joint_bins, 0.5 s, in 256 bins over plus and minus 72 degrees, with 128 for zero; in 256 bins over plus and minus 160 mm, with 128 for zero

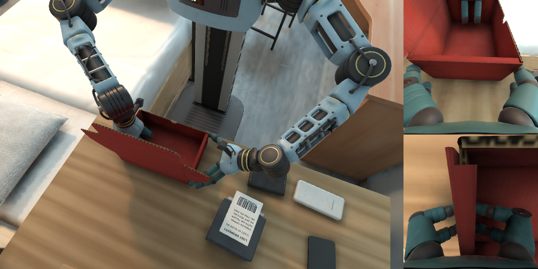R joints 73 24 -87 79 75 -83 -36, 515 -89 -3, 0 0 -100, -2 100 0, 5, tips 19 -13 109, 19 9 106, -19 8 106, -19 -13 109. L joints 72 55 -97 85 144 -50 -1, 505 143 35, 4 -82 -57, -100 -5 0, 112, tips 19 77 124, 19 -88 118, -19 -82 122, -19 82 122. Torso joints 650. Base. Camera 759 211 699, -44 -13 -89, -36 93 4

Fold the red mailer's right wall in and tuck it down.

125 127 127 124 126 131 126 0 128 127 129 128 128 129 128 129 130 128 126 130 128 127 128 127 128 127 128 255 128 128 128 128 128 128 128 128 128 128 128 128 128 128 128 128
